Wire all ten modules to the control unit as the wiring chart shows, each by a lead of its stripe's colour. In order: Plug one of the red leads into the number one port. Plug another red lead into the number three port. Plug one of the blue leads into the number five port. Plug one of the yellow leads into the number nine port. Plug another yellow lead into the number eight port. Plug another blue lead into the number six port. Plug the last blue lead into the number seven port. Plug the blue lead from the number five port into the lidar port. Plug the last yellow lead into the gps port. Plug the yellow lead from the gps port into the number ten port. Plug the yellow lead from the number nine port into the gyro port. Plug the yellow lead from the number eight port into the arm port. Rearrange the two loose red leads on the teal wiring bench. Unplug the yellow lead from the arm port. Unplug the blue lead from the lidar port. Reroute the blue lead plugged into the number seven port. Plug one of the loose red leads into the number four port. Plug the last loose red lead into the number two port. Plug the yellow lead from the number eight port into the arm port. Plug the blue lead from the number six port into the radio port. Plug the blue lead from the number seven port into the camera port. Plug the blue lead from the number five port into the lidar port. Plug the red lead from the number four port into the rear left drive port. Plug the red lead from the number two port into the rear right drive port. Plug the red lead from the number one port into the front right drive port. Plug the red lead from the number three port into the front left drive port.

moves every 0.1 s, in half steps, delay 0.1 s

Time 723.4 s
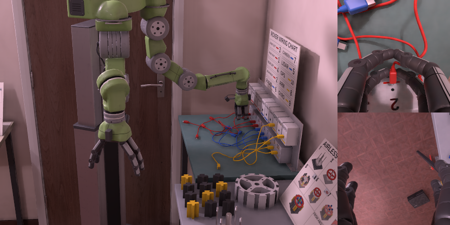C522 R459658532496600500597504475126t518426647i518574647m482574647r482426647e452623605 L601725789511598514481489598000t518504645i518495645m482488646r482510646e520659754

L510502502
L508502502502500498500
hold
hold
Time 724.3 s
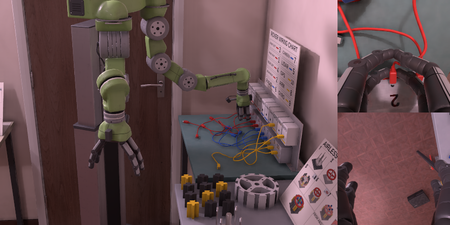C522 R459658532496600500597504475126t518426647i518574647m482574647r482426647e452623605 L603725789514598515481488597000t518504645i518495645m482488646r482510646e521659753

L508500502i500537472r500460471
L506500502
L504498502
hold
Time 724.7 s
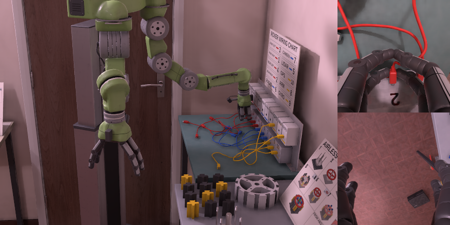C522 R459658532496600500597504475126t518426647i518574647m482574647r482426647e452623605 L605726789513598515481487597000t518504645i518495645m482488646r482510646e522659754

hold
L504498502
L508496502500500498500
L508496502
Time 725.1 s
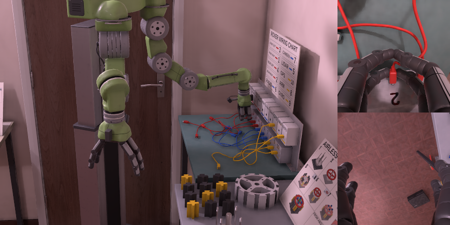C522 R459658532496600500597504475126t518426647i518574647m482574647r482426647e452623605 L605726789513598515481487597000t518504645i518495645m482488646r482510646e522658754

L508496502
L510496502
L512496504
L512496504
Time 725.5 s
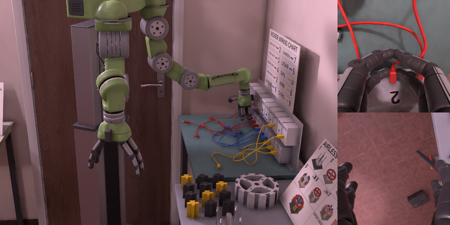C522 R459658532496600500597504475126t518426647i518574647m482574647r482426647e452623605 L606725789513598515482487597000t518504645i518495645m482488646r482510646e523658754

L514496504
L514496504
L514494504
hold
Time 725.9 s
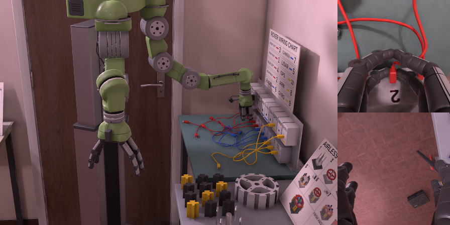C522 R459658532496600500597504475126t518426647i518574647m482574647r482426647e452623605 L607726790513598515482487597000t518504645i518495645m482488646r482510646e524657754

Lr500460472
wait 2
L512494504
L514494504
hold
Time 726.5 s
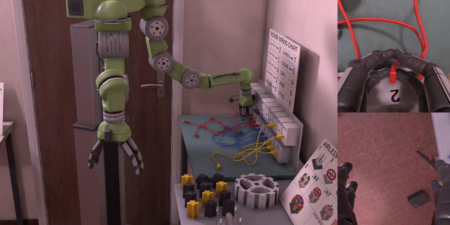C522 R459658532496600500597504475126t518426647i518574647m482574647r482426647e452623605 L607726790513598515482487598000t518504645i518495645m482488646r482510646e525657754

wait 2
L512496504
hold
L508496504
L506496502
L502498502
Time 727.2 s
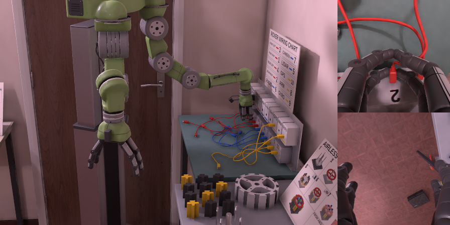C522 R459659532496600500597504475126t518426647i518574647m482574647r482426647e452623605 L607726790513598515482487597000t518504645i518495645m482488646r482510646e524658754

L500498502
L498498502
hold
L498498502
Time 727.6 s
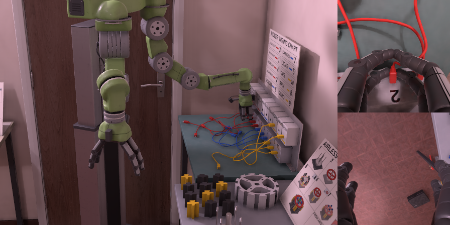C522 R460658532496600500597504475126t518426647i518574647m482574647r482426647e452623605 L607726790514598515481488597000t518504645i518495645m482488646r482510646e523658754

hold
hold
L496498502
L494498502
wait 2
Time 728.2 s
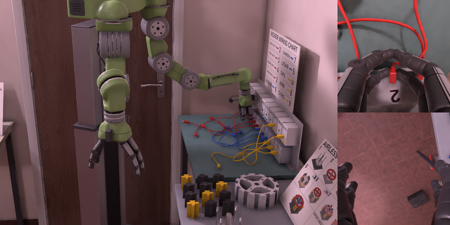C522 R460658532496600500597504475126t518426647i518574647m482574647r482426647e452623605 L607725790514598515481488597000t518504645i518495645m482488646r482510646e523658754

hold
Lt500478485i500533476m500538475r500463475
Lt500492494i500516490m500522488r500479489
Lt500508500i500495499m500502498r500501498
Lt500514502i500486502m500494500r500509501
Lt500515503m500493501r500510501
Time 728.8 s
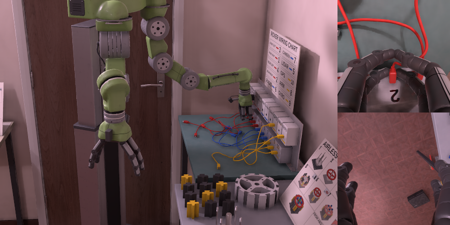C522 R460658532496600500597504475126t518426647i518574647m482574647r482426647e452623605 L606725790514598515481488597000t518508644i518494644m482486646r482512646e523658754

Lt500513502r500509501
Lr500503501
L498500500t501500500m500499500
Lt500497500m500501500r500499500
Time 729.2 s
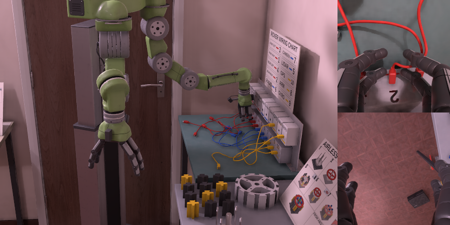C522 R459658532496600500597504475126t518426647i518574647m482574647r482426647e452623605 L606725790514598515481488597025t518523647i518482647m482480647r482520647e522658754

hold
Lt500498500
L498496502
L498490502
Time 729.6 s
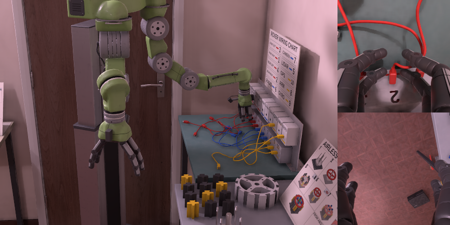C522 R460658532496600500597504475126t518426647i518574647m482574647r482426647e452623605 L606725790514598515481488597022t518519647i518481647m482481647r482519647e522658754

L498484500
L494472498
L492456496
L480450480496500496500
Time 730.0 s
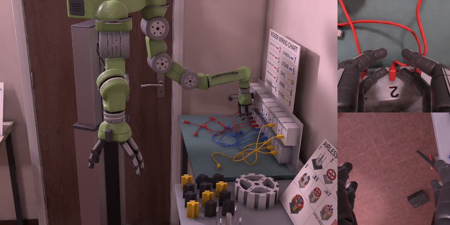C522 R460658532496600500597504475126t518426647i518574647m482574647r482426647e452623605 L605722789514598515481488597021t519519647i518481647m482481647r482519647e522658754

L463458453490500490500
L451472429488500484500
L452484415488500482500
L466496407488500480500
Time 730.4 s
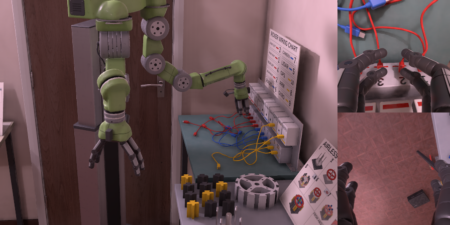C522 R460658532496600500597504475126t518426647i518574647m482574647r482426647e452623605 L598713778523597509481495598021t519519647i518481647m482481647r482519647e507661748

L488504404490502480500
L502510402494502480500
L508512402496502478500
L508512402496502478500
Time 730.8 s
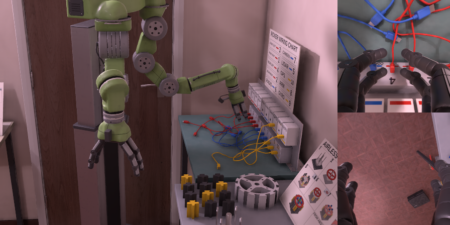C522 R459659532496600500597504475126t518426647i518574647m482574647r482426647e452623605 L597713757537593505481503598021t519519647i518481647m482481647r482519647e496665743

L506510402496504478500
L508508402496504478500
L508510402496504478500
L514512404496502480500
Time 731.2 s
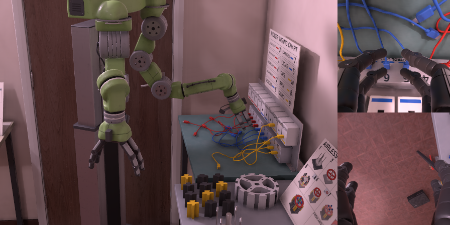C522 R459658532496600500597504475126t518426647i518574647m482574647r482426647e452623605 L600715735551586502484508598021t519519647i518481647m482481647r482519647e490667741

L522516408496502484500
L532522417498502488500
L539528429
L535530451500500496500
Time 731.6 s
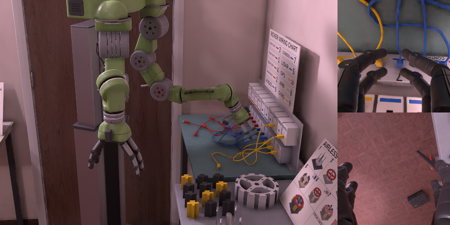C522 R459659532496600500597504475126t518426647i518574647m482574647r482426647e452623605 L606719716560580500486510598021t519519647i518481647m482481647r482519647e495668737

L530528477
L520526498
L512518506
L506514506
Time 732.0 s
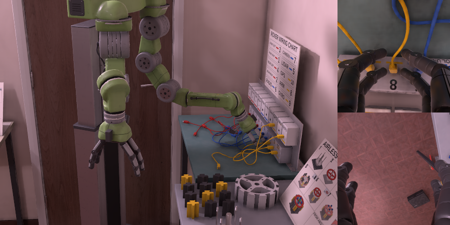C522 R460659532496600500597504475126t518426647i518574647m482574647r482426647e452623605 L612724711561579501486510598021t519519647i518481647m482481647r482519647e500668735

L506508504
L506506502
L504504502
hold
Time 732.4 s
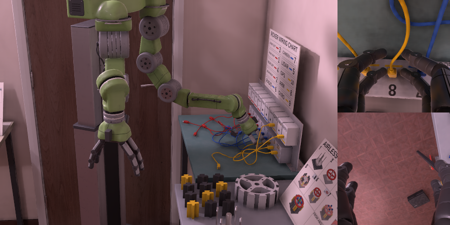C522 R459659532496600500597504475126t518426647i518574647m482574647r482426647e452623605 L614726711561579500486510598021t519519647i518481647m482481647r482519647e502668735

hold
hold
Lt500495500i500505500m500506500r500495500
hold
L500500500t500495500i500506500m500506500r500495500
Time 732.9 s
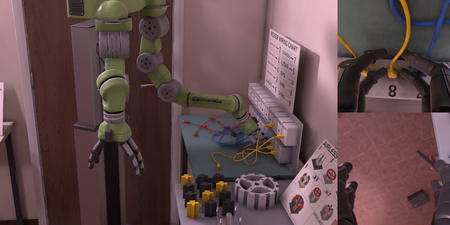C522 R459658532496600500597504475126t518426647i518574647m482574647r482426647e452623605 L614727711561579500486510598017t519517647i518483647m482483647r482517647e502668735

Lt500495500i500506500m500507499r500494500
Lt500495500i500506500m500501499r500499500e498508502
Lt500495500i500506500
Lt500495500i500506500
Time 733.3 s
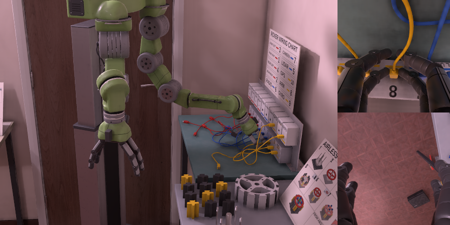C522 R459659532496600500597504475126t518426647i518574647m482574647r482426647e452623605 L614727711561579500486510598004t519510647i518490647m482486647r482516648e502668735

Lt500495500i500505500r500499499
Lt500497498i500505497m500507497r500492497
Lt500487493i500519489m500522491r500477490
Lt500477486i500533478m500536480r500463480
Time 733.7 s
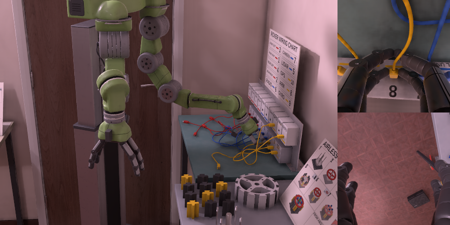C522 R459659532496600500597504475126t518426647i518574647m482574647r482426647e452623605 L614727711561579500486510598000t519506646i518495646m482487646r482514647e502668735

Lt500471481i500540470m500543471r500456471
Li500539470r500457471
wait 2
L502498502
L504498502
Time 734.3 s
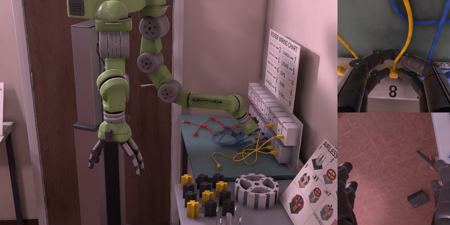C522 R459658532496600500597504475126t518426647i518574647m482574647r482426647e452623605 L614727711561580500486510598000t519505645i518496645m482488646r482513646e502668735

L506498502
L508498504
L510498504
L512498502
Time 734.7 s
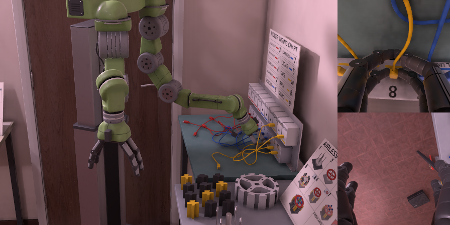C522 R459659532496600500597504475126t518426647i518574647m482574647r482426647e452623605 L614727711560580500486510598000t519505645i518496645m482488646r482513646e503668734

hold
hold
hold
L510496504
L514494504
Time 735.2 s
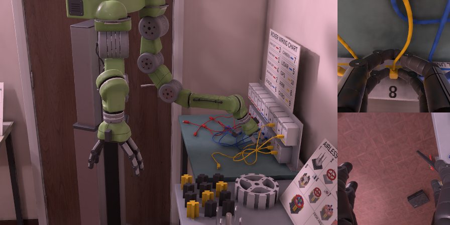C522 R459658532496600500597504475126t518426647i518574647m482574647r482426647e452623605 L615727711561580500486510598000t519505645i518496645m482488646r482513646e503668734

hold
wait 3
L512496502
L510496502
L508496502
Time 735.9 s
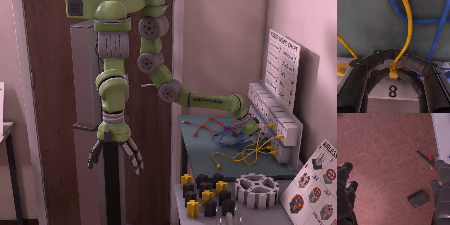C522 R459658532496600500597504475126t518426647i518574647m482574647r482426647e452623605 L615727711560580500486510598000t519505645i518496645m482488646r482513646e503668734

L506496502
L504496502
L500496502
L498496502
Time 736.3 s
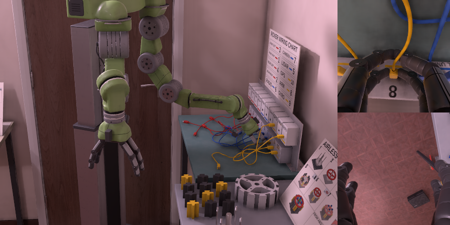C522 R460659532496600500597504475126t518426647i518574647m482574647r482426647e452623605 L615727711561580500486510598000t519505645i518496645m482488646r482513646e503668734

L498498502
L496498502
hold
L496498502
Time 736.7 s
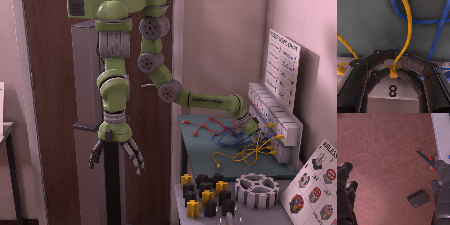C522 R460658532496600500597504475126t518426647i518574647m482574647r482426647e452623605 L615727711561580500486510598000t519505645i518496645m482488646r482513646e502668735

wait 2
Lt500476485i500535475m500539475r500461475
Lt500490493i500518489m500523488r500476488
Lt500506500i500495499m500503498r500497498
Lt500512501i500487501m500495500r500505500
Lm500494500r500505500
Li500490502m500495500r500504500
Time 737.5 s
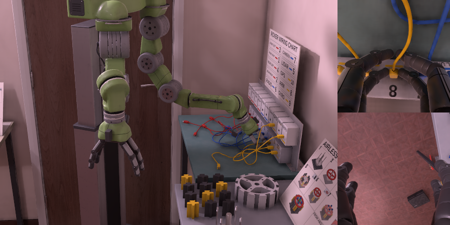C522 R459658532496600500597504475126t518426647i518574647m482574647r482426647e452623605 L614727711561580500486510598008t519513646i518489645m482485646r482516646e502668735

Lm500497500r500502500
Lt500501500m500500501r500500501
Lm500501500r500499500
hold
L498498502
L496496502
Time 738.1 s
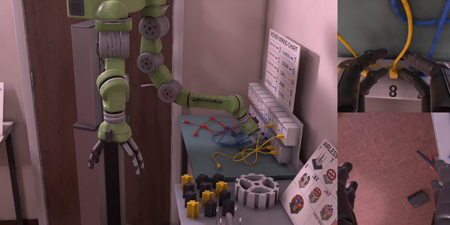C522 R459659532496600500597504475126t518426647i518574647m482574647r482426647e452623605 L614727711561579500486510598019t519518646i518483647m482482646r482518647e502668735

L494494502
L492490502
L488484500502498500500
L484476500
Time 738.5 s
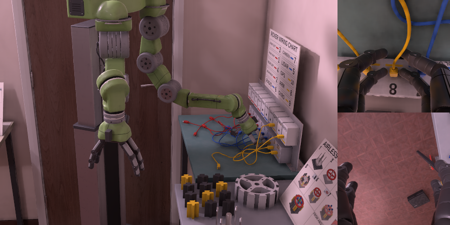C522 R459659532496600500597504475126t518426647i518574647m482574647r482426647e452623605 L613725711561579501486510598019t519518646i518483647m482482646r482518647e501668735

L480470496504498500500
L476464490504496500500
L480466480504496500500
L489478466
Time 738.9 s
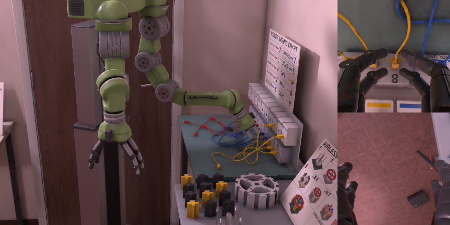C522 R459658532496600500597504475126t518426647i518574647m482574647r482426647e452623605 L609719709561579504483508598019t519518646i518483647m482482646r482518647e498668735

L499492456
L505502454
L511512464
L516522480
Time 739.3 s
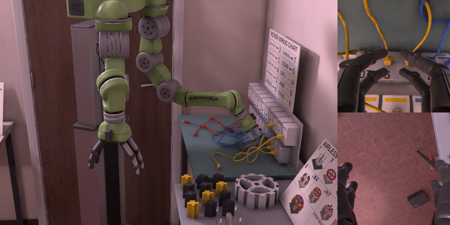C522 R459659532496600500597504475126t518426647i518574647m482574647r482426647e452623605 L609717700561579505483507598019t519518646i518483647m482483646r482518647e501667732

L516526492
L514526500m500499501
L512520502
L512518502
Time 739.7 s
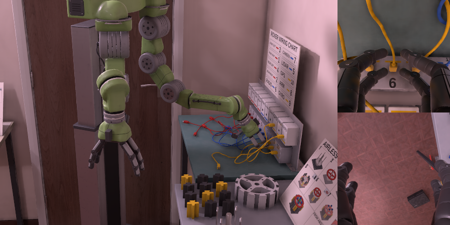C522 R459658532496600500597504475126t518426647i518574647m482574647r482426647e452623605 L613723698561579505483507598019t519518646i518483647m482483647r482518647e505666729

L510514502
L508512502m500499500
L504508502
L502504502
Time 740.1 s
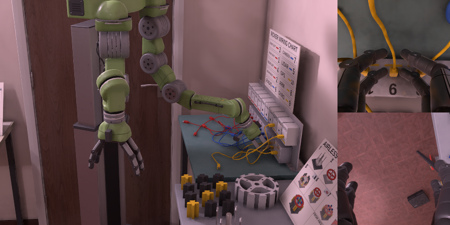C522 R459659532496600500597504475126t518426647i518574647m482574647r482426647e452623605 L614726698561579505483507598019t519518646i518483647m482483647r482518647e507666728

hold
L500500502m500498500
L500500502
hold
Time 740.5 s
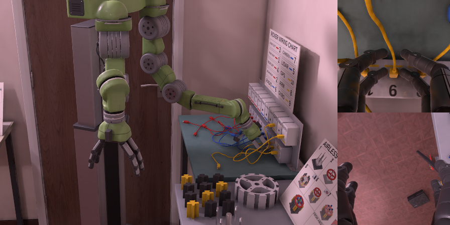C522 R459658532496600500597504475126t518426647i518574647m482574647r482426647e452623605 L615726698561579505483507598019t519518646i518483647m482482647r482518647e507666728

hold
Lt500499500i500501500m500501500r500499500
Lt500495500i500505500m500505500r500495500
Lm500505500
Lt500495500i500505500m500505500r500495500
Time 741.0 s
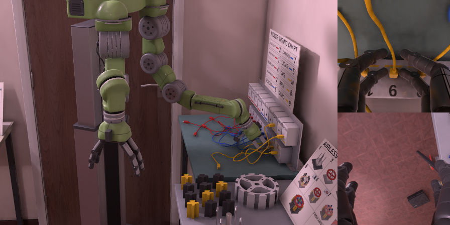C522 R459658532496600500597504475126t518426647i518574647m482574647r482426647e452623605 L615726698561579505483507598014t519515646i518485647m482485647r482516647e507666728

Lt500495500i500505500m500500499r500500499
Lt500496500i500505500m500500499r500500499
Lt500495500i500505500
Lt500495500i500505500
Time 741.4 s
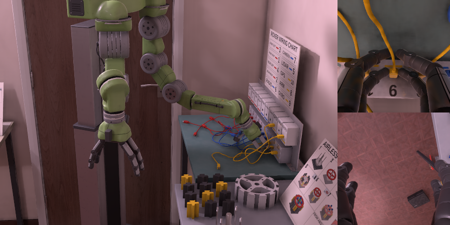C522 R459659532496600500597504475126t518426647i518574647m482574647r482426647e452623605 L615726698561579505483507598003t519509646i518490647m482485647r482516647e507666728

Li500505500
Lt500495500i500506500
Lt500495500i500507499
Lt500494499i500507499
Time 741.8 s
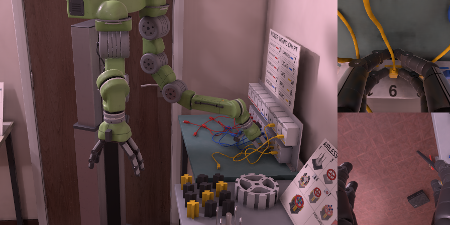C522 R459658532496600500597504475126t518426647i518574647m482574647r482426647e452623605 L615726698561579505483507598000t519506648i518493648m482485647r482516647e507666728

Lt500492496i500512494m500509497r500490497
Lt500482489i500527484m500524489r500476489
Lt500473482i500540471m500537478r500463478
L500500502t500469478i500544465m500542472r500458472
L502498502i500544465m500541472
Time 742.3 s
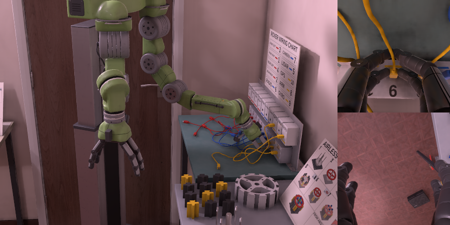C522 R459658532496600500597504475126t518426647i518574647m482574647r482426647e452623605 L615726698561579505483507598000t519504647i518494648m482488646r482513646e507666728

L504498504
L508498504
L510498504r500459473
L512498504
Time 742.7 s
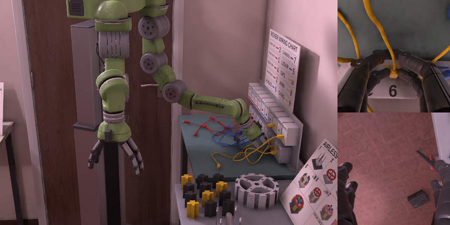C522 R459659532496600500597504475126t518426647i518574647m482574647r482426647e452623605 L615726698561579505483507598000t519503646i518494648m482488646r482513646e508666728

L512498504
L514498504
hold
hold
